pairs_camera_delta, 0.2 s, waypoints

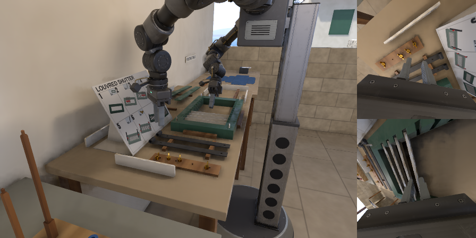R 179 -73 1195, -20 96 -20, 29 25 92, 15. L -69 6 780, 1 93 36, -42 -33 85, 27. Base. Camera 446, 0 -93 -37

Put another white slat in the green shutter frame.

R: position x=+3 y=-14 z=+2 rotation rx=+0.0 ry=+0.0 rz=-0.2 | L: position x=-24 y=+4 z=-10 rotation rx=+0.0 ry=+8.4 rz=+3.3 grip=-1 | base forward=+0 left=+0 turn_left=+0.0
